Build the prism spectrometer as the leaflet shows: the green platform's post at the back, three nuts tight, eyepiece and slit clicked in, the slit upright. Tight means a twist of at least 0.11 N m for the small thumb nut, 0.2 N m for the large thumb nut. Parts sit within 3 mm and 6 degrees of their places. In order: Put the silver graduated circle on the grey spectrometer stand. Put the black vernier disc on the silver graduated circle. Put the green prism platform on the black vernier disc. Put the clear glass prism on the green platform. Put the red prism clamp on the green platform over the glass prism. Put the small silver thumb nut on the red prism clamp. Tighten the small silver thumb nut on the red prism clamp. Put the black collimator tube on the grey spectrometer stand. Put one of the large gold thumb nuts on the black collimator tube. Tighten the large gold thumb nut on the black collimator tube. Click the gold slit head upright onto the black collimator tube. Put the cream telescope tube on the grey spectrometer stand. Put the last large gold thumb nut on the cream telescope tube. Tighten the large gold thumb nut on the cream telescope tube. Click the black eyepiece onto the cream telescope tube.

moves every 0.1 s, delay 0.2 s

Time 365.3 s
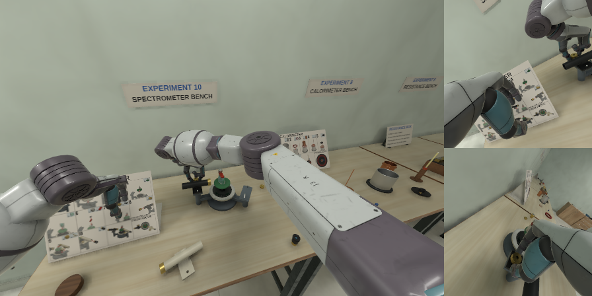C529 R461633411500600499597500525013t522535653i523582655m509554593e528554344 L406607341500600500540500408052t521478653i533406654m509405654e343596239 E491529

Rt500504500
Rt500502499i501495499
Rt500506498i501491498m500500497
Rt501510497i502487497m500499496
hold
R500500500t501511497m500500496
Rm500500496
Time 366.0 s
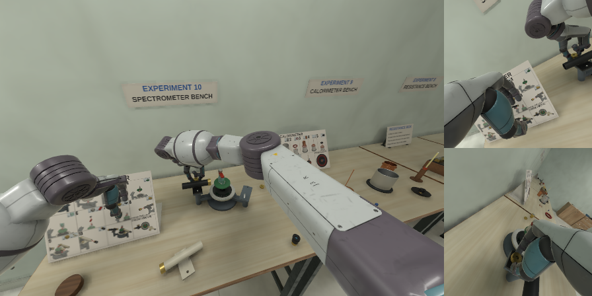C529 R461633411500600499597500525009t522537653i523580655m509554590e528554344 L406607341500600500540500408052t521478653i533406654m509405654e343596239 E491529

Rm500500496
Rm500500496
hold
Rt501507498i501493498m500500501
Rt500499500i500501500m500500504
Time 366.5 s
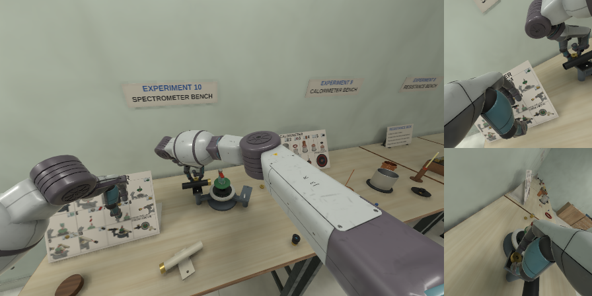C529 R461633411500600499597500525009t522538653i524580655m509554584e528554344 L406607341500600500540500408052t521478653i533406654m509405654e343596239 E491529

Rt499495500i500505500m500500505
Rt495497500i505504500m500500505
Rt488500500i511500500
Rt484506500i516494500m500501503
Rt485509500i514491500m500501502
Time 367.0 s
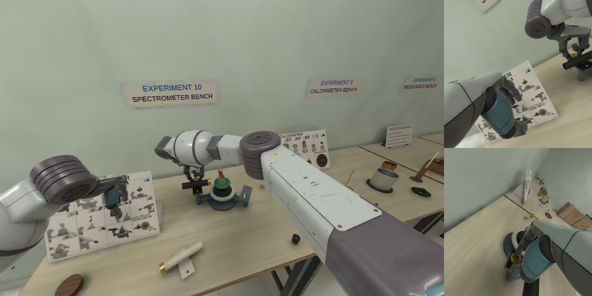C529 R461633411500600499597500525015t519534653i526584655m509554589e528554344 L406607341500600500540500408052t521478653i533406654m509405654e343596239 E491529

Rt493510500i507491500m500501502
Rt501510500i499491499m500500502
Rt507510499i495491498
Rt508506500i494493498
Rt507503499m500500501
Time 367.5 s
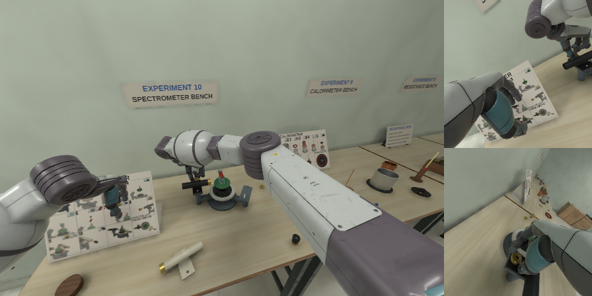C529 R461633411500600499597500525000t504546653i541574655m509554593e528554344 L406607341500600500540500408052t521478653i533406654m509405654e343596239 E491529

Rt508502500i495495498
Rt509502499i494495498
Rt510502499i493496498
Rt511503498i492495497
Rt512504498i492494497m500500501
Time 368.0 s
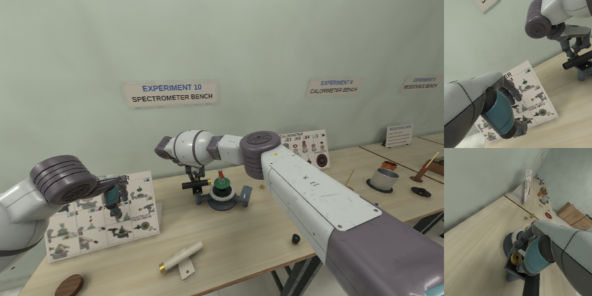C529 R461633411500600499597500525002t509543653i536576655m509554594e528554344 L406607341500600500540500408052t521478653i533406654m509405654e343596239 E491529

Rt512506498i493493498
Rt511507498i495492498
Rt506499500i497500500
Rt503497500i498502500
Rt502495500i499504500
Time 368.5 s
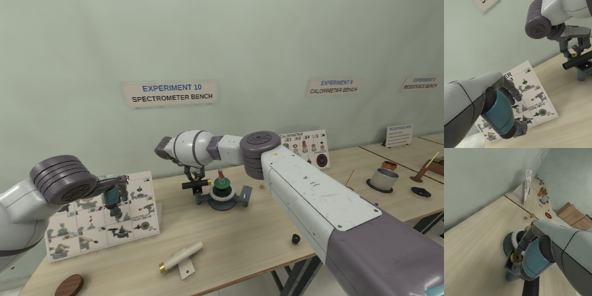C529 R461633411500600499597500525009t521538653i524580655m509554595e528554344 L406607341500600500540500408052t521478653i533406654m509405654e343596239 E491529

Rt499496500i501503500
Rt491499500i508501500
Rt484504500i515496500
Rt482509499i517492499
Rt488510499i511491499
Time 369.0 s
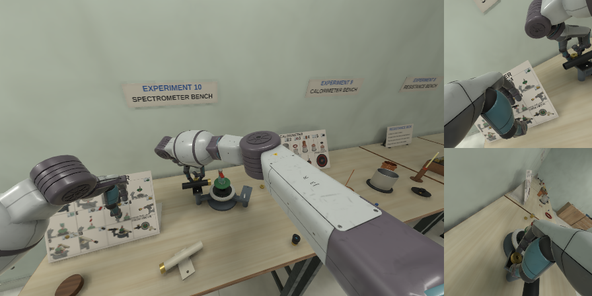C529 R461633411500600499597500525015t517533653i528584655m509554595e528554344 L406607341500600500540500408052t521478653i533406654m509405654e343596239 E491529

Rt497510500i503491499
Rt505510500i497491499
Rt508509499i494491498
Rt508504500i495494499
Ri495495498
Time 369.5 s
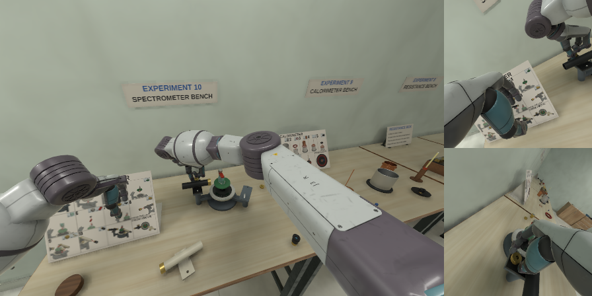C529 R461633411500600499597500525000t505547653i541573655m509554595e528554344 L406607341500600500540500408052t521478653i533406654m509405654e343596239 E491529

Rt508502500i494495498
Rt510502499i493496498
Rt511502498i492495497
Rt512503498i492495497
Rt512505498i492494498
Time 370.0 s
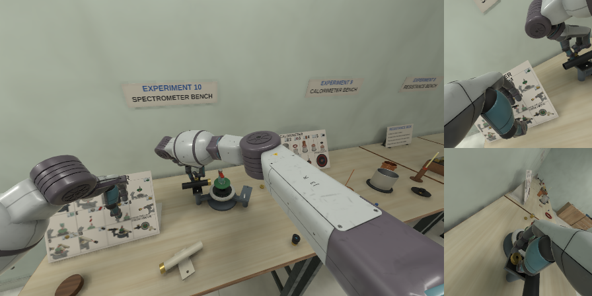C529 R461633411500600499597500525003t510543653i534577656m509554595e528554344 L406607341500600500540500408052t521478653i533406654m509405654e343596239 E491529

Rt511506498i494493498
Rt509507498
Rt505498500i499501500
Rt503495500i499504500
Rt501495500
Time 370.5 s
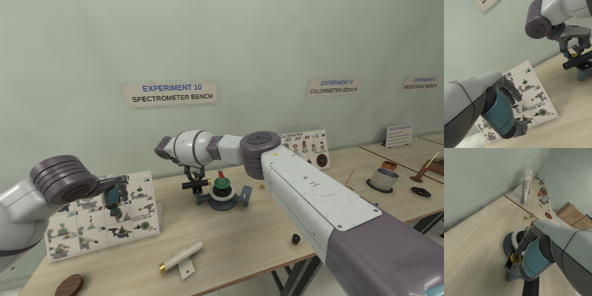C529 R461633411500600499597500525009t521538653i523580655m509554595e528554344 L406607341500600500540500408052t521478653i533406654m509405654e343596239 E491529

Rt494497500i505502500
Rt486502500i512498500
Rt482508500i517493500
Rt485510500i515491500
Rt494510499i507491499
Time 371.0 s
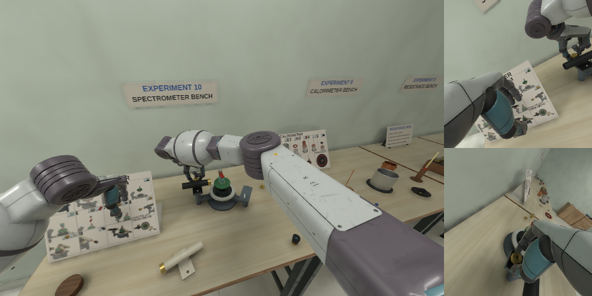C529 R461633411500600499597500525014t513534653i531583655m509554595e528554344 L406607341500600500540500408052t521478653i533406654m509405654e343596239 E491529

Rt502510499i498491498
Rt507509499i494491498
Rt508505500
Ri495494498
Rt508503500i495495498
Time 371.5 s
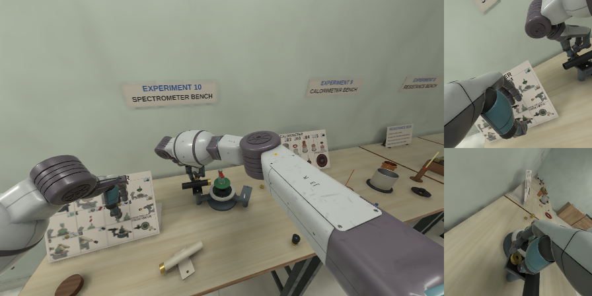C529 R461633411500600499597500525000t505547653i540573655m509554595e528554344 L406607341500600500540500408052t521478653i533406654m509405654e343596239 E491529

Rt509502499i493496498
Rt511502499i493496498
Rt512502498i492495497
Rt512504498i492494497
Rt512505498i493493498
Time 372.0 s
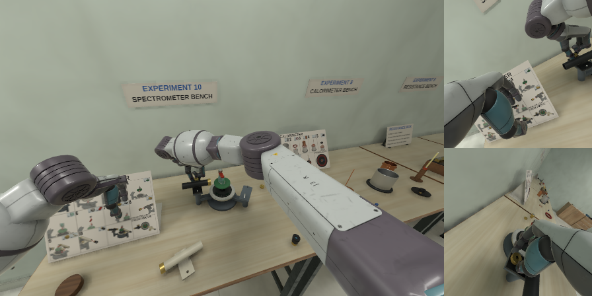C529 R461633411500600499597500525004t511542653i533578655m509554595e528554344 L406607341500600500540500408052t521478653i533406654m509405654e343596239 E491529

Rt510507498
Rt506499500i497500500
Rt503496500i498503500
R500500501t502495500i499504500
Rt497497500i502503500
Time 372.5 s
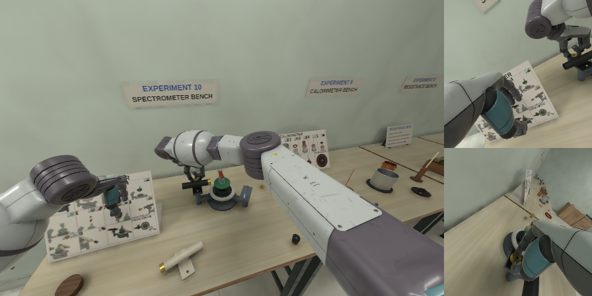C529 R461633411500600499597500525011t522537653i523581655m509554595e528554344 L406607341500600500540500408052t521478653i533406654m509405654e343596239 E491529

Rt490500500i510500500
Rt483505500i516495500
Rt482509500i516491500
Rt489510500i509491499
Rt499510499i501491498
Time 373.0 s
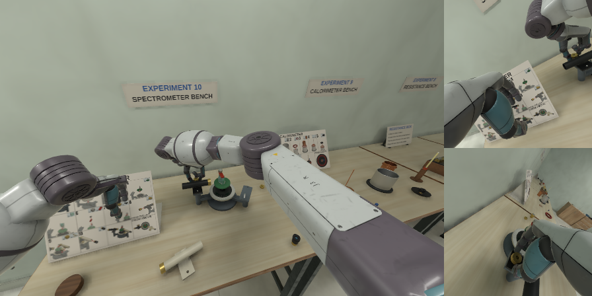C529 R461633411500600499597500525012t510536653i536582656m509554595e528554344 L406607341500600500540500408052t521478653i533406654m509405654e343596239 E491529

Rt507510499i496491498
Rt508509499i494491498
Rt507503500i495494499
Rt507502500i495494498
Rt509502500i495495498
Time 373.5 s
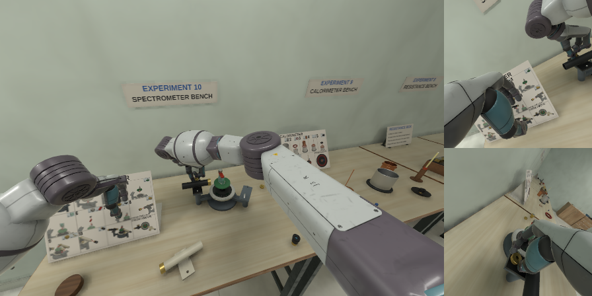C529 R461633411500600499597500525000t506547653i539574655m509554595e528554344 L406607341500600500540500408052t521478653i533406654m509405654e343596239 E491529

Rt510502499i493495498
Rt511502498i492496497
Rt513503498i492495497
Rt513505498i493494497
Rt511506498i494493498
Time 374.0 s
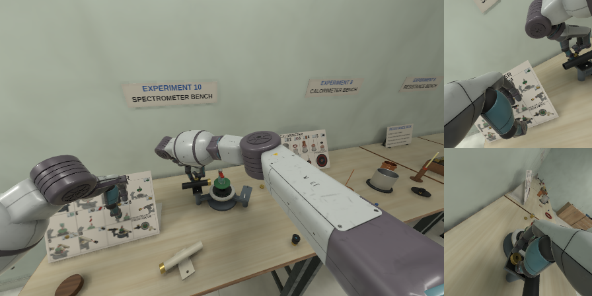C529 R461633411500600499597500525005t512541653i531579655m509554595e528554344 L406607341500600500540500408052t521478653i533406654m509405654e343596239 E491529

Rt509507498
Rt504498500i498501500
Rt502495500i499504500
R500500501t500495500i501504500
Rt493498500i507502500
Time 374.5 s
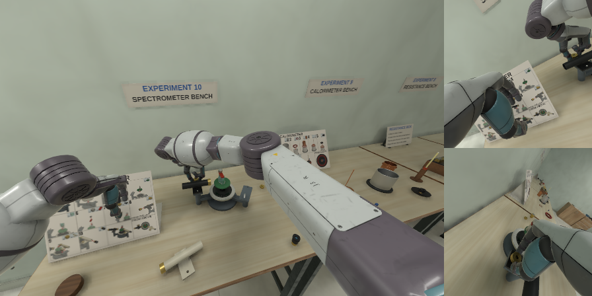C529 R461633411500600499597500525011t523537653i523582655m509554595e528554344 L406607341500600500540500408052t521478653i533406654m509405654e343596239 E491529

Rt485503500i514497500
Rt482509500i517492500
Rt486510500i512490500
Rt495510499i504491499
Rt503510499i497491498
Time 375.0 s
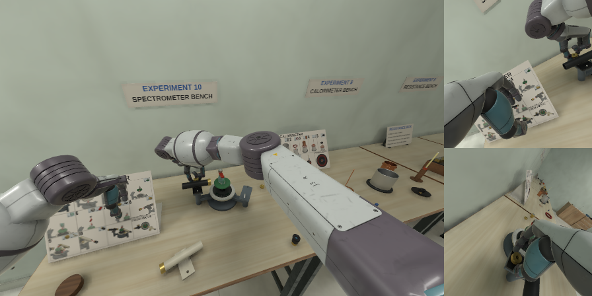C529 R461633411500600499597500525008t506538653i539579655m509554595e528554344 L406607341500600500540500408052t521478653i533406654m509405654e343596239 E491529

Rt507509499i494491498
Rt508504500i495493498
Ri495494498
Rt509502500i495495498
Rt510502499i494495498
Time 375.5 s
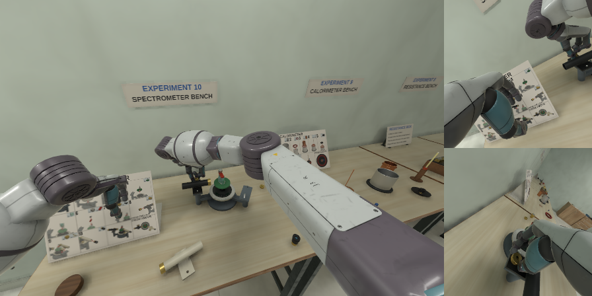C529 R461633411500600499597500525000t506546653i539574655m509554595e528554344 L406607341500600500540500408052t521478653i533406654m509405654e343596239 E491529

Rt511502499i492495498
Rt512503498i492495497
Rt512504498i492494497
Rt511506498i493493498
Rt510507498
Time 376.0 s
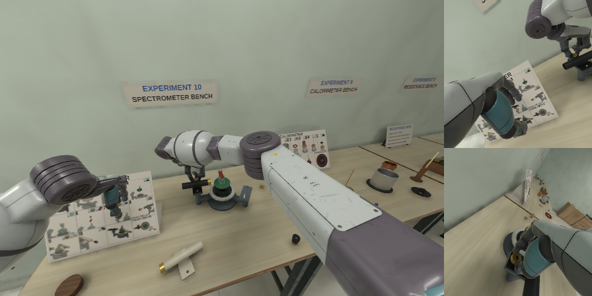C529 R461633411500600499597500525007t515540653i530579655m509554595e528554344 L406607341500600500540500408052t521478653i533406654m509405654e343596239 E491529

Rt505499500i497500500
Rt503496500i499503500
Rt501495500i499504500
Rt496497500i504503500
Rt488501500i511499500
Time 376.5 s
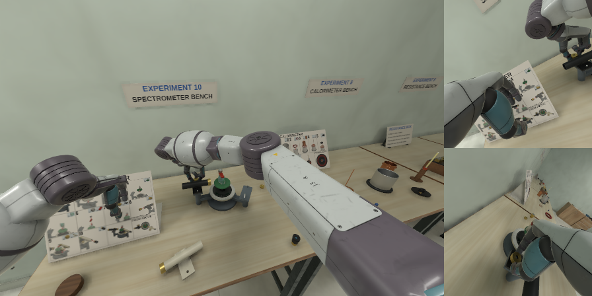C529 R461633411500600499597500525013t523535653i523582655m509554595e528554344 L406607341500600500540500408052t521478653i533406654m509405654e343596239 E491529

Rt482507500i517494500
Rt483510499i515491499
Rt492510499i508491499
Rt501509500i500491499
Rt507509500i495491499
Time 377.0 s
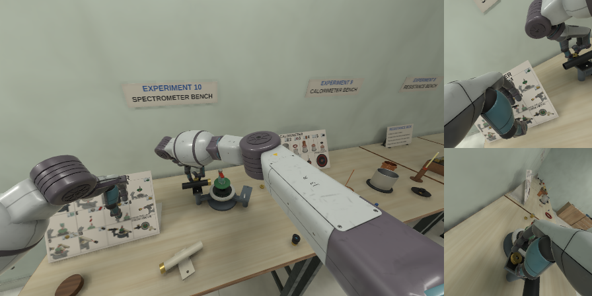C529 R461633411500600499597500525005t504540653i541577655m509554595e528554344 L406607341500600500540500408052t521478653i533406654m509405654e343596239 E491529

Rt508506500i494493498
Rt507504500
Rt507503500i495495498
Rt508502499i494495498
Rt510502499i493496498
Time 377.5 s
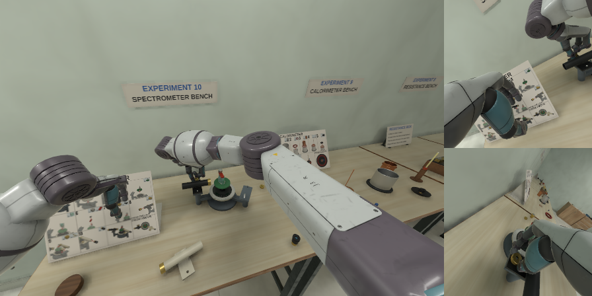C529 R461633411500600499597500525000t507546653i538574655m509554595e528554344 L406607341500600500540500408052t521478653i533406654m509405654e343596239 E491529

Rt512502498i492495497
Rt512504498i492495497
Rt512506498i492493498
Rt510507498
Rt506499500i497500500
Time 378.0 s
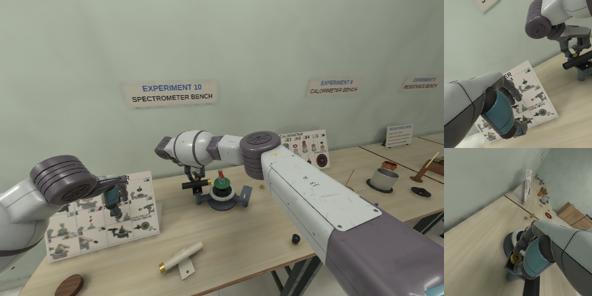C529 R461633411500600499597500525008t516539653i528580655m509554595e528554344 L406607341500600500540500408052t521478653i533406654m509405654e343596239 E491529

Rt504497500i499502500
Rt502495499i499504499
Rt499497499i501503499
R500501500t491499500i508501500
Rt484504500i515496500
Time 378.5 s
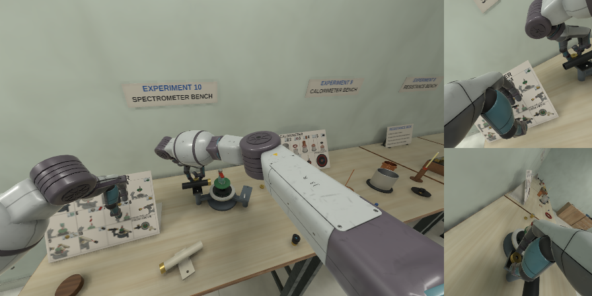C529 R461633411500600499597500525014t523534653i523583655m509554595e528554344 L406607341500600500540500408052t521478653i533406654m509405654e343596239 E491529

Rt482509500i517492500
Rt488510500i511491500
Rt497510500i503491500
Rt504510500i496491499
Rt508509499i494491498
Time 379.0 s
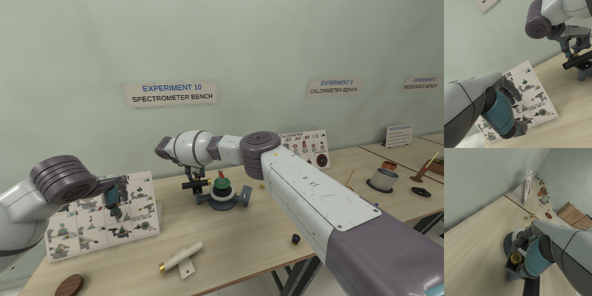C529 R461633411500600499597500525003t503542653i542576655m509554595e528554344 L406607341500600500540500408052t521478653i533406654m509405654e343596239 E491529

Rt507504500i495494498
Rt508503500i496495498
Rt509502500i495495498
Rt510502499i493496498
Rt511502498i492495497
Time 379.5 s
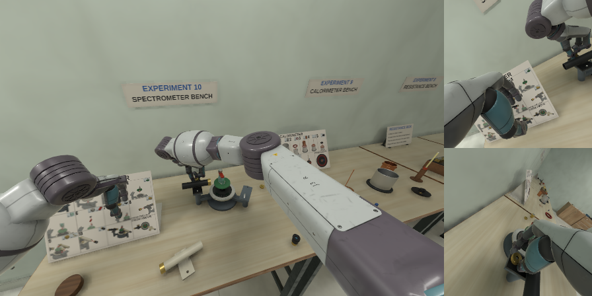C529 R461633411500600499597500525000t507546653i538575655m509554595e528554344 L406607341500600500540500408052t521478653i533406654m509405654e343596239 E491529

Rt512503498i491495497
Rt512505498i492494497
Rt512506498i494493498
hold
Rt505498500i498501500
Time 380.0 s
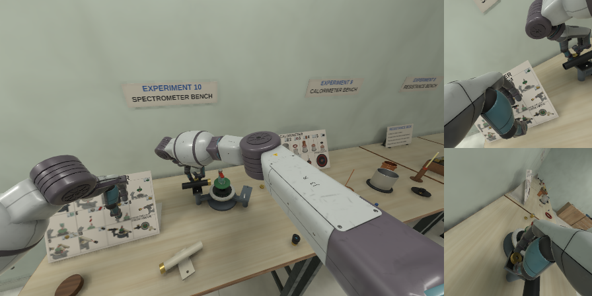C529 R461633411500600499597500525008t517539653i526580655m509554595e528554344 L406607341500600500540500408052t521478653i533406654m509405654e343596239 E491529

Rt503495500i499504500
Rt501495500
Rt494497500i505502500
Rt486502500i512498500
Rt482508500i517493500
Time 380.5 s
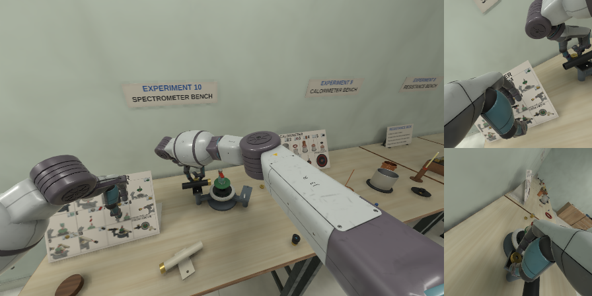C529 R461633411500600499597500525015t523534653i523584655m509554595e528554344 L406607341500600500540500408052t521478653i533406654m509405654e343596239 E491529

Rt485510500i515491500
Rt494510499i507491499
Rt502510499i498491498
Rt507509499i494491498
Rt508505500
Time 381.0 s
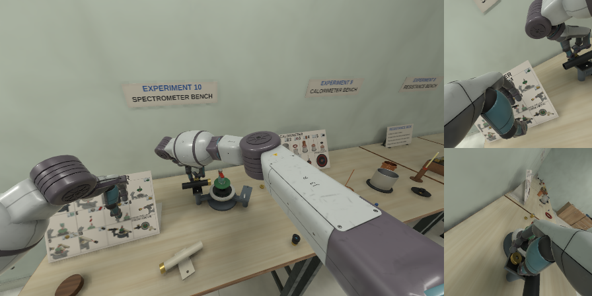C529 R461633411500600499597500525000t503544653i542574655m509554595e528554344 L406607341500600500540500408052t521478653i533406654m509405654e343596239 E491529

Ri495494499
Rt508502500i495495498
Rt509502499i493495497
Rt511502498i493496497
Rt512503498i492495497
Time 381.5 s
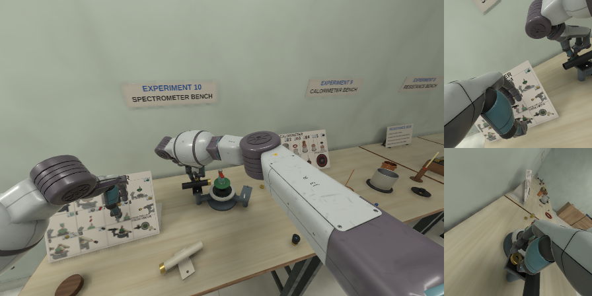C529 R461633411500600499597500525000t508545653i537575656m509554595e528554344 L406607341500600500540500408052t521478653i533406654m509405654e343596239 E491529

Rt512504498i492494498
Rt512505498i493493498
Rt510507498
Rt506499500i497500500
Rt503497500i498503500
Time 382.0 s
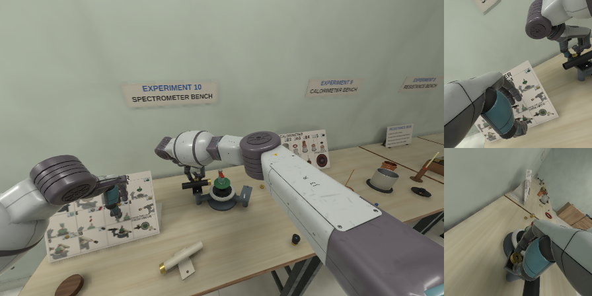C529 R461633411500600499597500525009t519538653i525580655m509554595e528554344 L406607341500600500540500408052t521478653i533406654m509405654e343596239 E491529

Rt502495500i499504500
Rt497497500i502503500
Rt490500500i510500500
Rt483505500i516495500
Rt482509500i516491500
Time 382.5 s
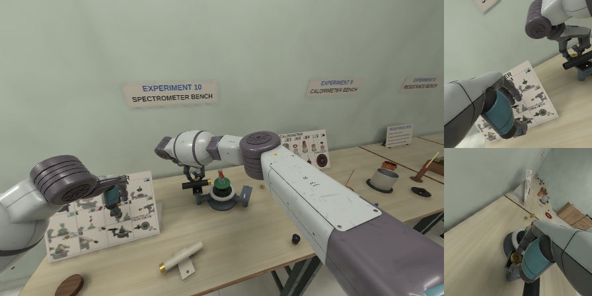C529 R461633411500600499597500525016t521534653i524584655m509554595e528554344 L406607341500600500540500408052t521478653i533406654m509405654e343596239 E491529

Rt489510500i509491499
Rt499510500i501491499
Rt507510499i496491498
Rt508509499i494491498
Rt507504499i495494498
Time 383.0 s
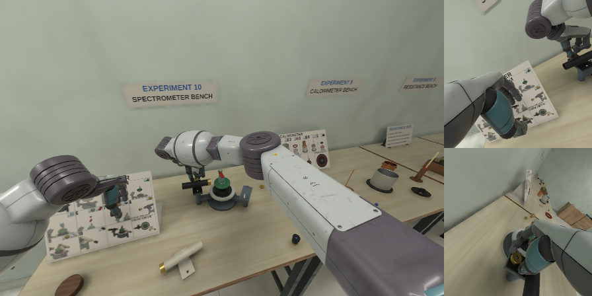C529 R461633411500600499597500525000t504545653i541574655m509554595e528554344 L406607341500600500540500408052t521478653i533406654m509405654e343596239 E491529

Rt507502500i495494498
Rt509502500i495495498
Rt510502499i493495498
Rt512502498i492495497
Rt513503498i492495497
